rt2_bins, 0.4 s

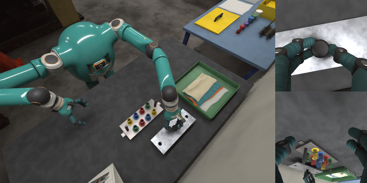R 412 -255 145, 21 30 -93, -84 54 -1, 91, tips 0 -55 146, 12 54 147, -12 54 147. L 774 80 75, 45 -9 -89, -21 -98 0, 21, tips 0 19 145, 12 -18 146, -12 -20 147. Base. Camera 810 -165 777, -42 30 -86, 64 77 -5

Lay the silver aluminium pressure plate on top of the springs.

0 124 123 127 131 128 121 69 128 128 128 128 128 128 128 128 128 127 127 131 128 128 128 242 128 128 128 128 128 128 128 128 128 128 128 128
